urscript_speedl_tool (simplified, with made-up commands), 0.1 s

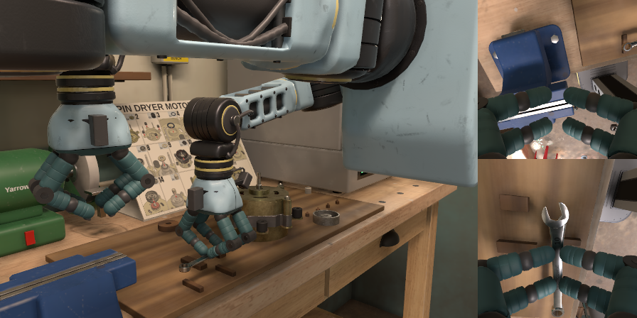R -38 276 638, 0 100 0, 80 0 -60, 3, tips 19 -9 109, 19 10 109, -19 9 109, -19 -9 109. L -165 156 469, 0 100 0, 84 0 54, 10, tips 19 13 109, 19 -13 109, -19 -13 109, -19 13 109. Base. Camera 318, 0 18 98, 100 0 0

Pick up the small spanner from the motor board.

right: speedl(in_tool([0.131, 0.011, -0.097, 0.02, -0.02, -1.19]), a=5)
right: rq_move(255)
right: set_thumb([0.000, 0.000, 0.000])
right: set_index([0.000, 0.000, 0.000])
right: set_middle([0.000, 0.000, 0.000])
right: set_ring([0.000, 0.000, 0.000])
left: speedl(in_tool([0.000, 0.000, 0.000, 0.00, 0.00, 0.00]), a=5)
left: rq_move(233)
left: set_thumb([0.000, 0.000, 0.000])
left: set_index([0.000, 0.000, 0.000])
left: set_middle([0.000, 0.000, 0.000])
left: set_ring([0.000, 0.000, 0.000])
set_base([0.000, 0.000, 0.00])
